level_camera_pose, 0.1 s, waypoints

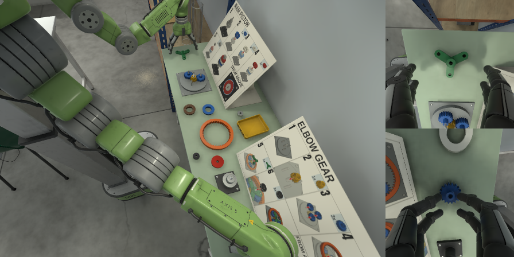R 169 693 -41, 0 100 0, -99 0 -16, 28, tips 18 -22 147, 18 22 146, -18 22 146, -18 -22 147. L -49 670 866, 0 100 0, 97 0 24, 126, tips 18 74 147, 18 -74 147, -18 -74 147, -18 74 147. Base. Camera 727, 1 88 47, 100 -1 0
R542673240500600500401500484028t500500500i500500500m500500500r500500500 L488667466500600500597500524126t500500500i500500500m500500500r500500500 B500500500

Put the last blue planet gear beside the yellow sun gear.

R542674240500600500401500484027m500499500 L488668467500600500597500523126
